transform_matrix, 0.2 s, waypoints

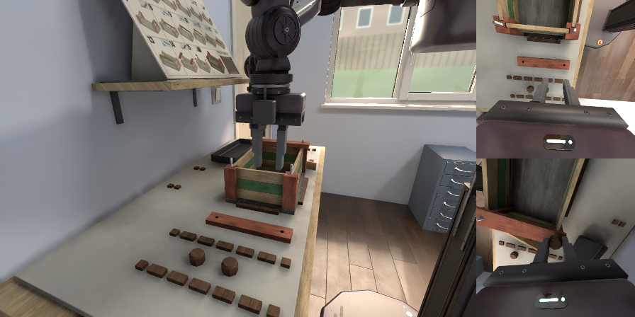R 527 17 145, 0 0 -100, 89 46 -1, 26. L 377 334 176, 1 0 -100, -100 -8 0, 30. Camera 250 702 323, 43 -83 -34, -89 -45 -3
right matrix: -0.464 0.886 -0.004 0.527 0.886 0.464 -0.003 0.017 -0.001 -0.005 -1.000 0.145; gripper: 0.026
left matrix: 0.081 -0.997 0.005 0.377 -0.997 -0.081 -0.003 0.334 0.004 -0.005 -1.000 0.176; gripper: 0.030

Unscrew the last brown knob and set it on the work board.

right matrix: -0.464 0.886 -0.004 0.526 0.886 0.464 -0.001 0.018 0.001 -0.004 -1.000 0.147; gripper: 0.000
